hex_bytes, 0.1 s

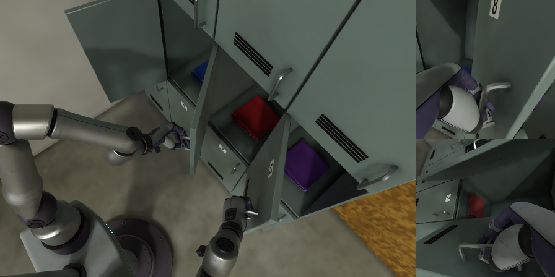R 172 929 125, 56 83 3, -10 2 100, 0, tips 16 48 135, 24 64 139, 5 55 135, -12 52 131. L -20 936 360, 68 72 -15, -21 0 -98, 0, tips 16 -49 134, 23 -57 136, 6 -60 137, -13 -59 133. Camera 1931, 6 92 38, 100 -6 0

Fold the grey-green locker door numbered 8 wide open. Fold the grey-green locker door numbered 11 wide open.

8B488478985B7D389DFFF8008008008008008008008008008008008007507C87557B980F84FFFF800800800800800800800800800800800800
